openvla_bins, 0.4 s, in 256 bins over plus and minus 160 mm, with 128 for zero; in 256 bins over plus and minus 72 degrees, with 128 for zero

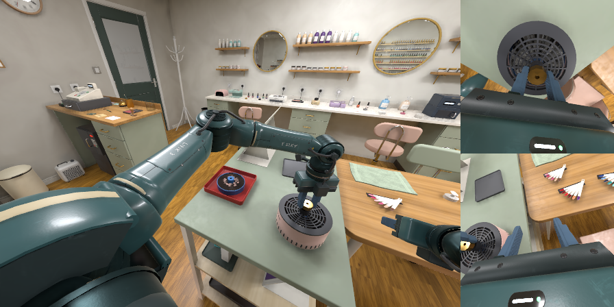R 436 185 383, 37 20 91, 88 25 -41, 62. L 256 167 512, 1 86 50, 100 -1 1, 34. Base. Head 39 30. Camera 528, 0 -86 -51

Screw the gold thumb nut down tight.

128 128 128 128 128 128 144 128 128 128 128 202 171 1 128 128 128 128 128
